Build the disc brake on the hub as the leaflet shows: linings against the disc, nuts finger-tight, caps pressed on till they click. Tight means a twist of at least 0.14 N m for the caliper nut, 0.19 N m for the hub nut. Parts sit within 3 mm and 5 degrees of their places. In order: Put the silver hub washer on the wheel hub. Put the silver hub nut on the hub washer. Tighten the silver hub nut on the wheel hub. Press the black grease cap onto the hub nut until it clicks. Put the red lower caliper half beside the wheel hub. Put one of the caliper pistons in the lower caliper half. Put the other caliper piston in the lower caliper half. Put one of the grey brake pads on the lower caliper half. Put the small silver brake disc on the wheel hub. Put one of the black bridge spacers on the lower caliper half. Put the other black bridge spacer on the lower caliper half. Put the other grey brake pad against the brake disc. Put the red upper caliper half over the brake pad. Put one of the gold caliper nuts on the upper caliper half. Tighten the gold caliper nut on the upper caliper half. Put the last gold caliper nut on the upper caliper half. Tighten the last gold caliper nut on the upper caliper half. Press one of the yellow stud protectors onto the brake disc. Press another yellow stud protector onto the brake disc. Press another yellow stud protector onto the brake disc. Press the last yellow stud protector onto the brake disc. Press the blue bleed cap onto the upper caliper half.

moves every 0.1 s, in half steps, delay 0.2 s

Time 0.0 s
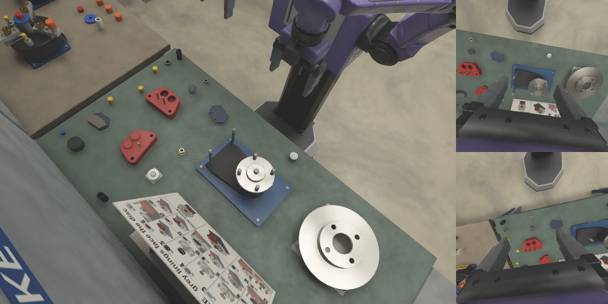C564 R496640440500600502571501429094e498591523 L542632363498600499570500429094e624583379

hold
B502500504
B506500515
B512500530
L501502494 B518501545
R500502492 B522501557
B526502565
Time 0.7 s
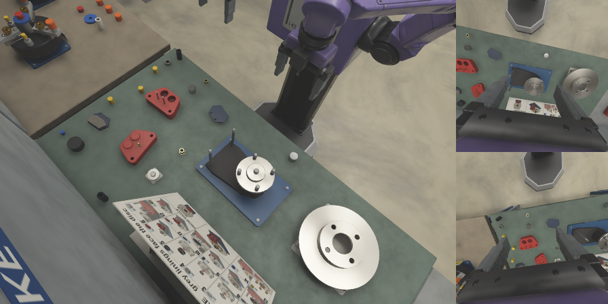C564 R496640429500600501576501435094e491591512 L548632357498600498576500435094e629583379

B528502570
R502498498 B529502572
B529502570
B527502566
B524501558
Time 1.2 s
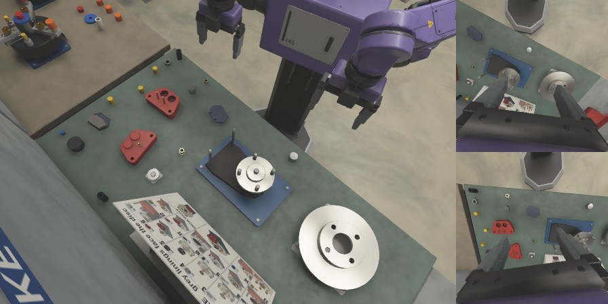C564 R501640392499600502590501457094e475591471 L571632335499600498590500456094e643583378

B519501547
B514501536
R499500506 B508500521
B504500505
R497500505 L497498503 B505500489
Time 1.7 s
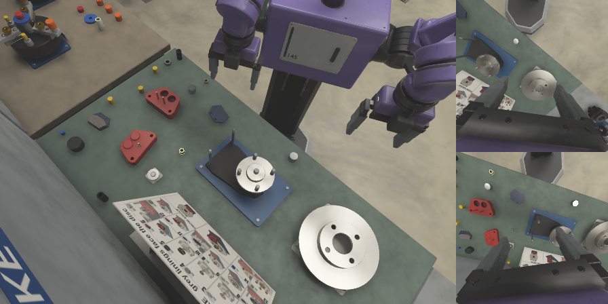C564 R509640370499600502596501472094e471591444 L587632326499600498596500471094e651583380

B510500474
R496500499 L495500497 B516500459
R495502497 L493502494 B521499446
B525499436
L494500501 B528498430
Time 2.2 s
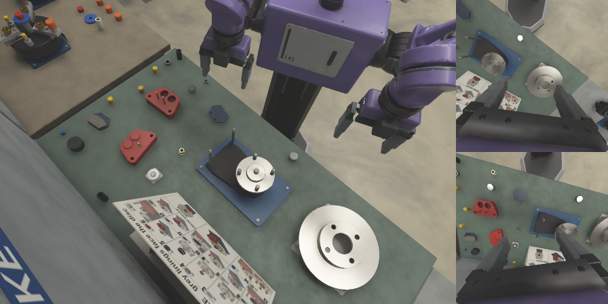C564 R499640373499600501592501462094e469591451 L571632320499600498592500461094e640583366

R497500503 B529498427
B529498427
B528498432
B526499438
L502500500 B521499448
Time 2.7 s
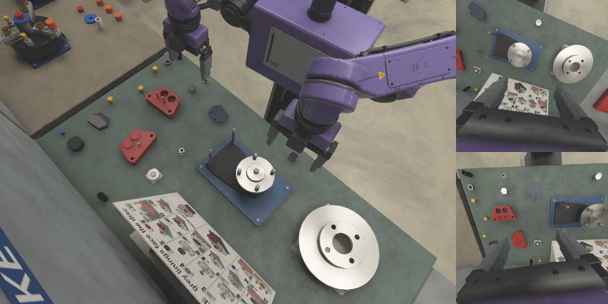C564 R476640384500600502579501439094e468592466 L531632313499600499579500438094e611583340

B516499460
B510500475
R506498501 L506498501 B504500490
R507498497
hold
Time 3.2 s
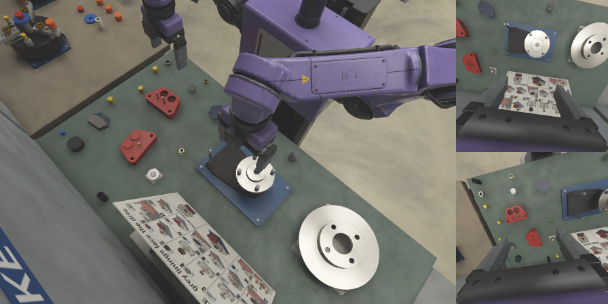C564 R466640391500600502570501429094e469592474 L512632314499600499570500428094e594583330

hold
L500500500
hold
hold
hold
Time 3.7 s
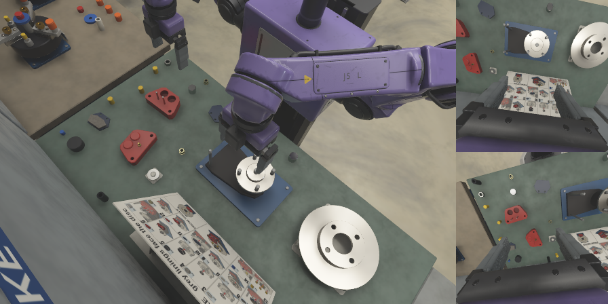C564 R467640390500600502570501429094e469591473 L513632314498600499570500429094e595583330

R499504496 L504502499500502502500
R494512488500500500496e484508488 L509506498500506502500e517510481
R489526475e470516477 L518512494499514506500e531522462
R486540462500500500496e457524463 L527518488500522508500e547536447
R483556447e448534449 L537522482500530510500e562550436
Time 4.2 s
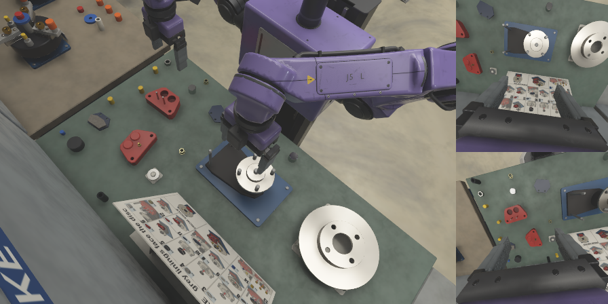C564 R466642389500600502571501429090e467592472 L514633314497600498568501426094e597584327

R479566438500500500495e450534439 L546528480499534512500e569562432
R475574431e458528433 L550528481499538514500e575572433
R474578426498500500496e467524429 L554530482498540516500e578580438
R474580426e474522426 L555528482498540516500e577580450
R476580427498500502496e478522427 L555530482499538514500e574578462
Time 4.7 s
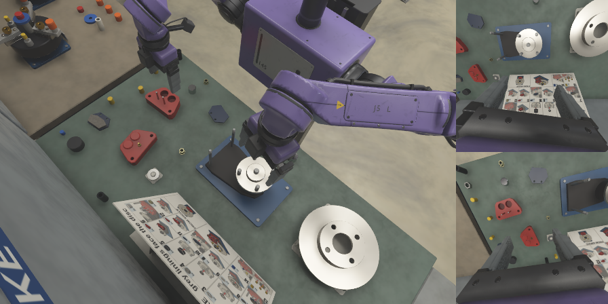C564 R461655376500600503571502429077e457598459 L523638310487599500547506412094e611597314

R475580431e482524426 L554528482499538514500
R475578431498500502495e484528427 L551528483499540514500
R473578432e486532427 L551528483499540514500
R473580430498500500496e488536426 L553528483499540514500
R473582430e491540424 L554528482499540514500
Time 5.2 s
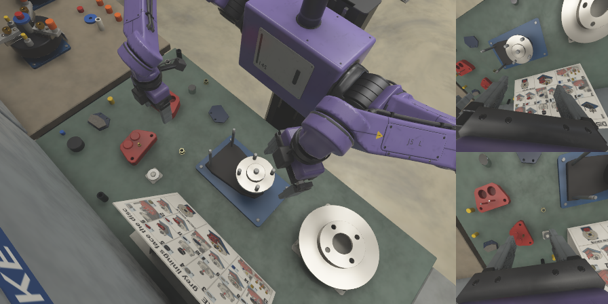C564 R456672362500600502570501429068e453603443 L534644306476597504519509402094e626614307

R475582429500500502496e493546423 L552528481499538514500
R475580429 L550528481499538514500
R477576429498500502497 L551528483499540514500
R478568435 L553528483499540514500
R480560444 L555528486499540514500
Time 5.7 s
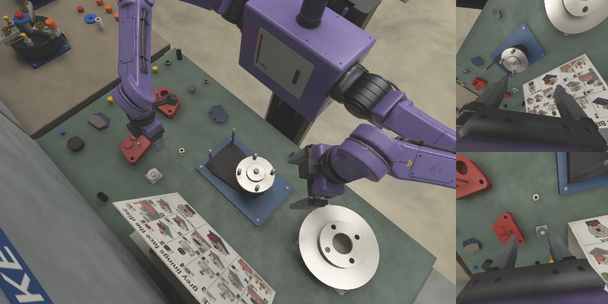C564 R451689347500600503570502429057e452613427 L544650302468594511490508401094e638631307

R485544458 L555528486499540514500
R488530471 L553528485499540514500
R493514484 L553528483499538514500
R497506493500500502503 L551528485499538514500
L548526486499534512500
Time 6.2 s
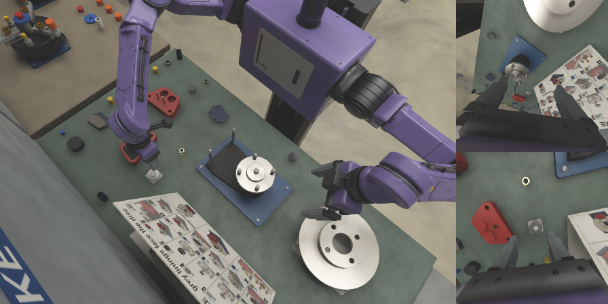C564 R447698338500600502570501429057e453620418 L555656298462590521461505408094e646647311

R500500500500500500496 L542522489498530510500e518540521
L533518491498522508500e514526518
L522512495499516506500
L513506497
hold
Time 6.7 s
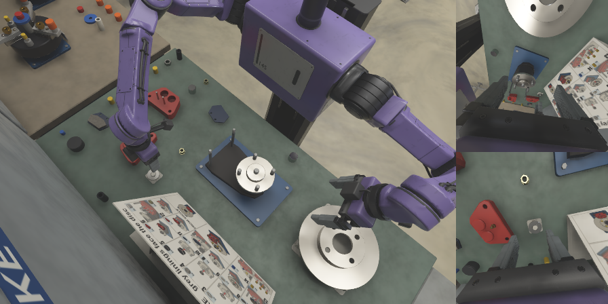C564 R447698338500600502570501429057e454620418 L563660296460587528443500418094e649656315

hold
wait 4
R498504498
R498512498500500500503
R499526494
R500540492500500500495
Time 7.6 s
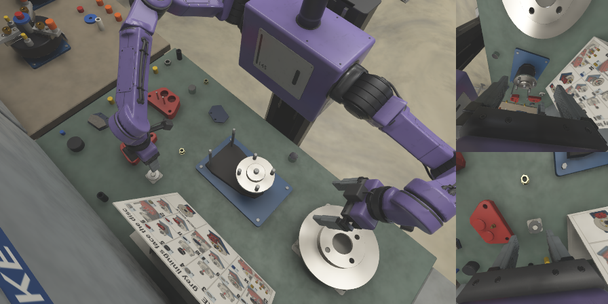C564 R447698338500600502570501429057e454620417 L564661296460587528442500419094e650656315

R499556487
R499564487e499538479
R499566487e498540481
R498560491e498536483
R499550494e499528487
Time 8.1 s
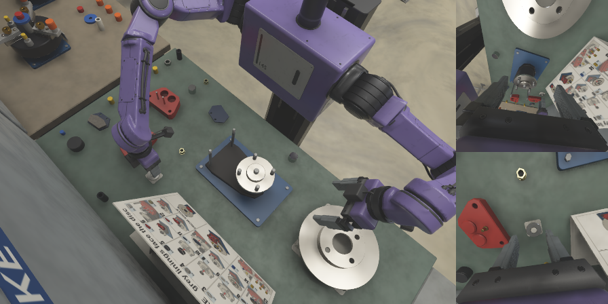C564 R447708336500600502570501429055e454626413 L564661296460587528442500419094e650656315

R498540498e500522490
R500530498e499516494
R500520500e500510498
Re500504500
hold
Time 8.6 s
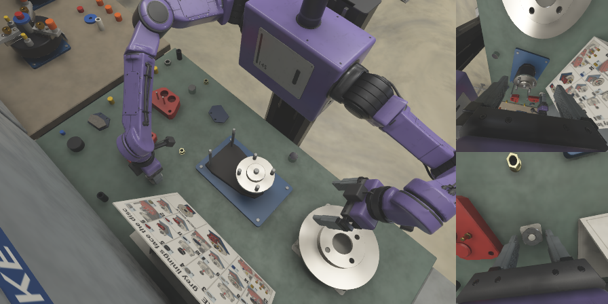C564 R447717335500600502570501429055e454631411 L564661296460587528442500419094e650656315

hold
hold
R500500500500500500475
hold
hold
